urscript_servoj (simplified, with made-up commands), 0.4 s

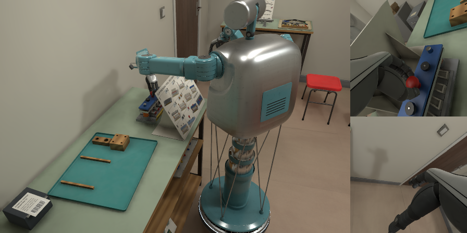R joints 48 18 -23 116 20 -112 30, 515 -181 242, 0 0 -100, 100 0 0, 96, tips 15 -12 123, 21 106 124, 4 106 125. L joints 88 36 -96 60 108 -110 -150, 469 314 136, 1 0 -100, 100 6 1, 27, tips 16 -25 125, 24 -68 125, 6 -67 125. Torso joints 346. Base. Camera -795 865 898, 72 -40 -57, -50 -86 -3
right: servoj([0.8381, 0.3085, -0.3941, 2.0174, 0.3493, -1.9610, 0.5244])
right: rq_move(0)
right: set_thumb([0.015, -0.012, 0.123])
right: set_index([0.021, 0.106, 0.124])
right: set_middle([0.004, 0.106, 0.125])
left: servoj([1.5411, 0.6249, -1.6786, 1.0536, 1.8798, -1.9258, -2.6256])
left: rq_move(182)
left: set_thumb([0.016, -0.025, 0.125])
left: set_index([0.024, -0.068, 0.125])
left: set_middle([0.006, -0.067, 0.125])
set_torso([0.346])
set_base([0.000, 0.000, 0.0000])

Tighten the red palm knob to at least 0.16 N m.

right: servoj([0.8395, 0.3081, -0.3941, 2.0178, 0.3495, -1.9625, 0.5246])
left: servoj([1.4819, 0.8159, -1.5761, 1.1269, 2.0995, -1.6560, -2.0028])
left: rq_move(161)
left: set_thumb([0.016, -0.022, 0.125])
left: set_index([0.024, -0.072, 0.125])
left: set_middle([0.006, -0.071, 0.125])
